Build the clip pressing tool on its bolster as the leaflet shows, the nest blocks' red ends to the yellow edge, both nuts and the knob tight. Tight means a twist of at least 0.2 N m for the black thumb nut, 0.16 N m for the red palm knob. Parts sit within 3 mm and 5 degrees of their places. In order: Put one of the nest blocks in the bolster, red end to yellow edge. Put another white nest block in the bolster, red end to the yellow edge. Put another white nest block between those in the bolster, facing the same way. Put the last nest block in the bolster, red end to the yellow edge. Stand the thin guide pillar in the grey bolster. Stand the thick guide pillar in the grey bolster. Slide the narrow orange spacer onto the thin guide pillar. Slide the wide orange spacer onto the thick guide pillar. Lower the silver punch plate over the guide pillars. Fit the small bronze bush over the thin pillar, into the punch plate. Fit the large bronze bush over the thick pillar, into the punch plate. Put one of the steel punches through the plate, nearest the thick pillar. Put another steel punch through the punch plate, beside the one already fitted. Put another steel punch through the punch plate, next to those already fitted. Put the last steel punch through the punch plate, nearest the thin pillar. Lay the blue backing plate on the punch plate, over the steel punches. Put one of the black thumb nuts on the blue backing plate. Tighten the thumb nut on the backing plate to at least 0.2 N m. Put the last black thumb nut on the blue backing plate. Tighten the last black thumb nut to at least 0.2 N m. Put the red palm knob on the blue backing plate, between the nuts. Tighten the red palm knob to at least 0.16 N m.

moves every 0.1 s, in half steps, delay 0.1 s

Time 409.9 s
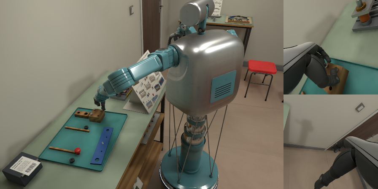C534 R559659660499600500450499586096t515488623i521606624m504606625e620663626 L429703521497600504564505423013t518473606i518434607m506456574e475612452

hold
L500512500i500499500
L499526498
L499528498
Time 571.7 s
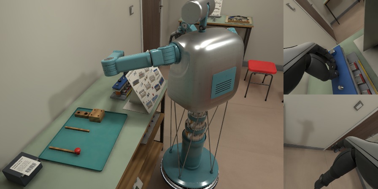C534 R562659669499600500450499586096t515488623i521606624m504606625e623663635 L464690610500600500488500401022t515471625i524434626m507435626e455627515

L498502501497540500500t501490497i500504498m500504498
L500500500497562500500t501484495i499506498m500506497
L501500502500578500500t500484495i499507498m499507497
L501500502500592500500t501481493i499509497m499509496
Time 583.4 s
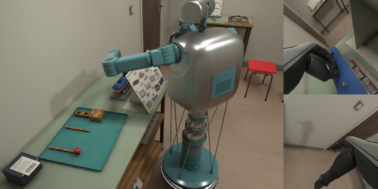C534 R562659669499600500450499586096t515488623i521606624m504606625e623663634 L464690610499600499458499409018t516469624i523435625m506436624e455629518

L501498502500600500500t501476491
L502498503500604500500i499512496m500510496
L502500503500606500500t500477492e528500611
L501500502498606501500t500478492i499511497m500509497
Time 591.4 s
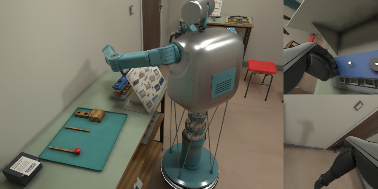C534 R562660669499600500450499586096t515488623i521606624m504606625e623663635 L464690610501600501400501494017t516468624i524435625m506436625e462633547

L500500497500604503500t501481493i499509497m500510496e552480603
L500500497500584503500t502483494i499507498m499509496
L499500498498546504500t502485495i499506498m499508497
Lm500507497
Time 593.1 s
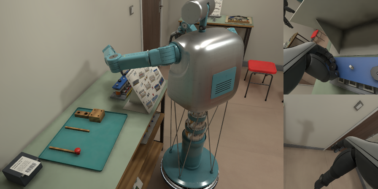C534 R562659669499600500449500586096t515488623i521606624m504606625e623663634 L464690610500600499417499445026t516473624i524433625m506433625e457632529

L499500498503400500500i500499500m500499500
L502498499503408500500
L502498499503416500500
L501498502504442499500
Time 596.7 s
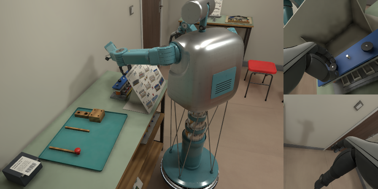C534 R562660669499600500449500586096t515488623i521606624m504606625e623663634 L464690610500600500401500513023t515472624i524434625m506435625e467632556

L499502498500406500500i500499500
L499500498503406500500m500498500
L499500498503406500500t500501500m500498500e475492400
L500498500502406499500i500499500
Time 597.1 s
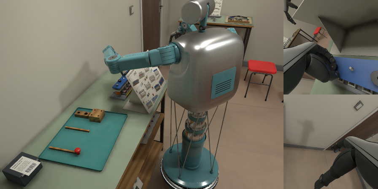C534 R562659669499600500449499586096t515488623i521606624m504606625e623663635 L464690610499600499420499440027t515474624i524433625m506432625e457632530

L500500500502406499500t500501500
L500502500502412499500
L500500500503444500500
L503498500
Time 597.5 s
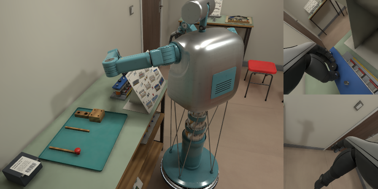C534 R562659669499600500450500586096t515488623i521606624m504606625e623663634 L464690610500600499466499406028t515475624i524432625m506432625e455630518

L501498502502496499500
L500500500
Lt500498500i500501500m500502500
L499500498500504500500t500495500i500503500m500505500
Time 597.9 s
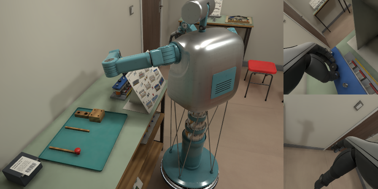C534 R562660669499600500450500586096t515488623i521606624m504606625e623663634 L464690610500600500468500405028t515475624i524432625m506432625e455629517

L499500498500508500500
L500500500500512500500i500504500
L500500500500516500500t500501500i500499501m500501500
L499500498498542501500t501489497i499504499m500506498
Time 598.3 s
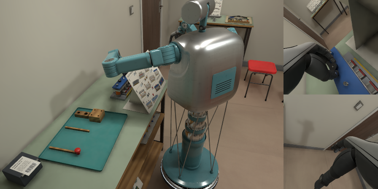C534 R562659669499600500450499586096t515488623i521606624m504606625e623663634 L464690610500600500461500408021t515471624i524435625m506436625e455630518

L499502498498572501500t502477492i498510497m500511495
L500502500500586500500t503473489i498514495m499514493e509510567
L502500499500590500500t502477491i498513496m499512495
L502500499500592500500m500512495
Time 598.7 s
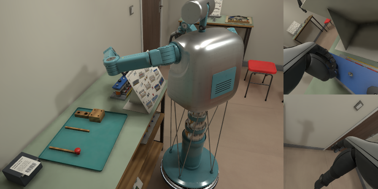C534 R562660669499600500450500586096t515488623i521606624m504606625e623663634 L463690610500600500421500439017t516467623i524434625m505437624e456632527

L502500499500592500500t501479492
L502500499498590501500t500480493m501511496
L500500497500590503500t500481494i499511497m500510497
L500500497500590503500t500483494i499510497m500509496
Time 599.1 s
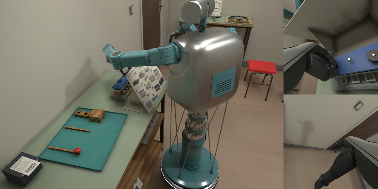C534 R562660669499600500450500586096t515488623i521606624m504606625e623663634 L464690610501600501400501501017t516468624i524435625m506437625e462633547

L500500497498586501500t501484495i499508498m500508497
L500500497497558502500t501486496i499506498m500506497
Lt501487497i499505499
L498500497500504503500t501488497m500505498
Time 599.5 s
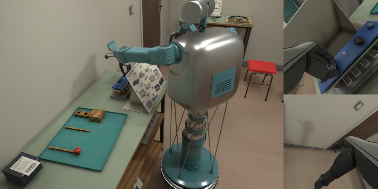C534 R562660670499600500450500586096t515488623i521606624m504606625e623663634 L464690610501600500413501550018t515470624i524436625m506438625e471631563

Lt501488497i499504499
Lt501491497i499503499m500503499
L498500497500496503500t500496499i500501499m500501499e492492496
L498500497500488503500t500501500i501500500m500500499
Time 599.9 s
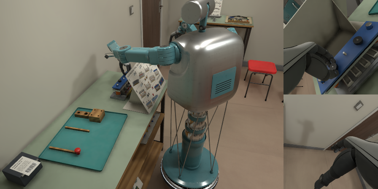C534 R562660669499600500450500586096t515488623i521606624m504606625e623663634 L464690610501600500413500550019t515470624i524435625m506438625e471630563

L496500498500458500500t500501500i500499500m500499500
L497502500500426500500t500501500i500498500m500498500
L498502497500410500500t501501500i500497500m500498500
L498500497500406500500t501503500i500497500m500497500
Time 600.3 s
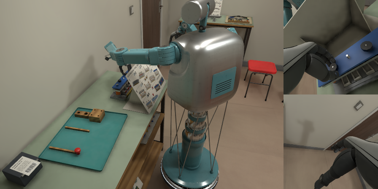C534 R562659669499600500449500586096t515488623i521606624m504606625e623663634 L464690610500600500401500515023t514473624i524434625m506435625e467631556

L497500500500404500500i500499500e458502397
L497500500501404502500m500498500
L499500498500404500500m500498500
L499498498502404499500i500499500
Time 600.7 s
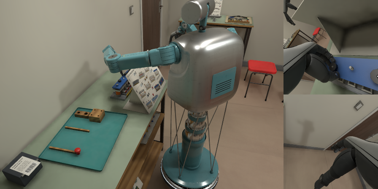C534 R562660669499600500449500586096t515488623i521606624m504606625e623663635 L464690609499600499414499449028t515475624i524432625m507433625e458632535

L500498500503406500500
L502500499503410500500
L503498500504440499500
L503498500503476498500
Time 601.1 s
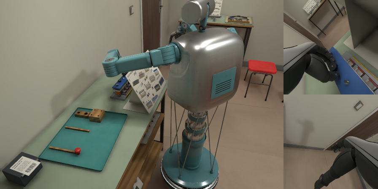C534 R562659669499600500449499586096t515488623i521606624m504606625e623663635 L464690609499600499462499407029t515475624i524431625m507431625e455630519

L500500500
hold
hold
hold
L500500500500504500500t500495500i500503500m500504500
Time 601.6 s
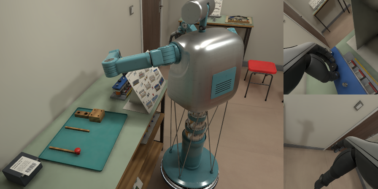C534 R562659669499600500450499586096t515488623i521606624m504606625e623663635 L464690609500600500467500406029t515475624i524431625m507431625e455629517

L500500500500508500500i500504500
L501500502500512500500t500495500m500504500
L500500500500518500500t500499500m500501500
L500500500500544500500t501488496i499504499m500505498e501500529
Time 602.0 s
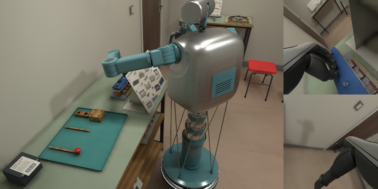C534 R562659669499600500450499586096t515488623i521606624m504606625e623663635 L464690610500600500461500408021t515471625i524435625m506435625e455630518

L500500500500572500500t502478492i498509497m499510496
L501500502500588500500t502479492i498510497
L501500502500592500500t501478492i499511496m499511495
L501500502500590500500t501477491i499512496m500512495
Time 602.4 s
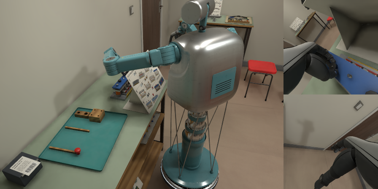C534 R562659669499600500450499586096t515488623i521606624m504606625e623663635 L464690609500600500425500434017t516468623i523436625m506436625e456631527

L503500500500590500500t501476491
L503500500500592503500t502477491i498510497m500511496
L501500502500592503500t502478492i498509497m500510496
L501500502498590501500t502480493i498508498
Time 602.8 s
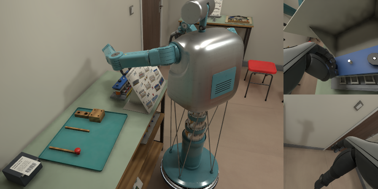C534 R562659669499600500450499586096t515488623i521606624m504606625e623663635 L464690609500600501400500503017t515468624i524437624m506437624e465632552

L500498500498584501500t501481494m500508497
L502498499498554501500t500482494i499507498
Lt500484494m500507497
L499500498500504503500t500485495i499506498
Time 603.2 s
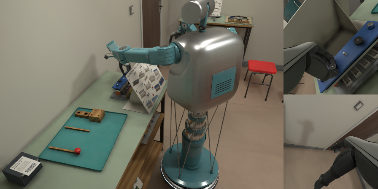C534 R562660670499600500450500586096t515488623i521606624m504606625e623663635 L464690610501600501412501548017t516468624i524436625m506437625e471631563

Lt500486495m500506497
Lt500484495m500507497
L500500500498498501500t500489497i499504499m500505498e500492500
L500500500498494501500t500497500i500501500m500501500
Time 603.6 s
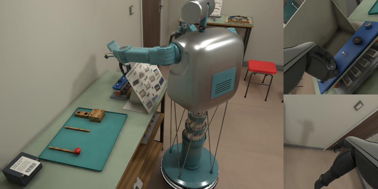C534 R562660669499600500450500586096t515488623i521606624m504606625e623663635 L464690610501600500413500550017t515469624i524436625m506437624e471630563

L500500500500482500500t500501500i500499500m500499500
L500500500500450500500t500501500i500498500m500498500
L499500498500422500500t501501500i500498500m500498500
L499500498500408500500t501502500i500498500m500497500
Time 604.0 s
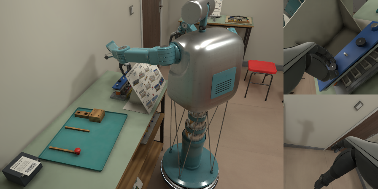C534 R562660669499600500450500586096t515488623i521606624m504606625e623663635 L464690610500600500406500534021t515471624i524435625m506435625e468630559

L499500498500406500500i500498500m500498500e454506398
L502500499502406499500i500499500
L502500499502406499500t500502500m500499500
L499500498502406499500i500499500
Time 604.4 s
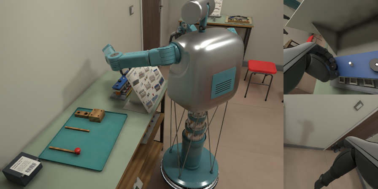C534 R562660669499600500449500586096t515488623i521606624m504606625e623663635 L464690610499600499406499467025t515473624i524432625m506433625e459632539

L497500500502408499500t500502500
L500500500503410500500e489478429
L501498502503418500500
L501498502502450499500
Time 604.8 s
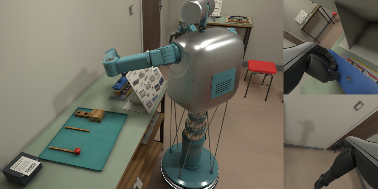C534 R562659669499600500449500586096t515488623i521606624m504606625e623663634 L464690609499600499447499415028t515475624i524432625m506432625e455630521

L500500500
hold
hold
L502500499500504500500t500497500i500502500m501502500
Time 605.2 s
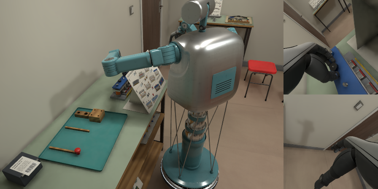C534 R562660669499600500450500586096t515488623i521606624m504606625e623663634 L464690610500600500467500405028t515475624i524432625m506432625e455628518

L502498499500508500500t500495500i500503500m501504500
L501500502500512500500
L498502501500518500500t500497500i500503500m500503500
L498502501500546500500t500499500i500499501m500499501
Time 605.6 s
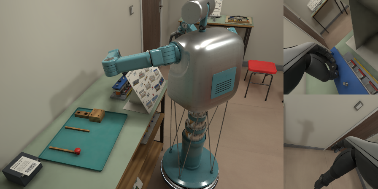C534 R562659669499600500450499586096t515488623i521606624m504606625e623663634 L464690610500600500462500407022t515472624i524434625m507435625e455629518

L500500500500574500500t501485496i499505499m499506498
L501500502500588500500t503472489i498513495m499513494
L501500502500590500500t503469486i498516494m499515493
L501498502500590500500t502474489i498513495m500512494
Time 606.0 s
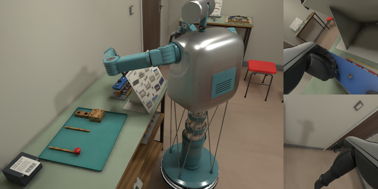C534 R562659669499600500450499586096t515488623i521606624m504606625e623663634 L463690609500600500420500441016t517468624i524436625m506437624e457632532

L503498500500590500500t501475490i498513496m500512495e526494595
L503498500500590500500t501477491
L502498499500592503500t500479492i498511497m500510496
L502500499500592503500t500482494i498509498m500509497
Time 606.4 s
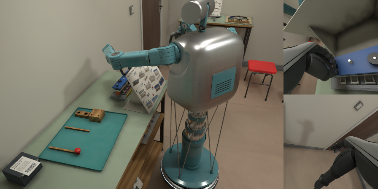C534 R562660669499600500450500586096t515488623i521606624m504606625e623663635 L464690610501600501400501494016t516467624i524436625m506437624e462632547

L502500499498584501500t500484495i498508498m500507498
L502498499497554502500t500486496i498507498
Lt499488496i499506498m500505498
Lt499489497i499505499
